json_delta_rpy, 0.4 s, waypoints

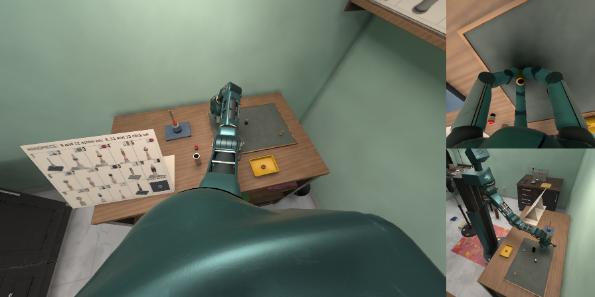R 635 -214 850, 0 0 -100, -87 -50 0, 10, tips 0 -12 152, 12 7 152, -13 8 152. Base. Camera 98 -25 1493, 48 -19 -86, -36 -93 0

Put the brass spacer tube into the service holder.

{"arm": {"position": {"x": -0.4, "y": 1.5, "z": 10.7}, "grip": 0.00, "thumb": {"thumb_x": 0.0, "thumb_y": 9.4, "thumb_z": -4.3}, "index": {"index_x": -12.3, "index_y": -7.6, "index_z": -7.4}, "middle": {"middle_x": 13.4, "middle_y": -7.7, "middle_z": -7.4}}, "base": {"forward": 0.0, "left": 0.1, "turn_left": 0.0}}
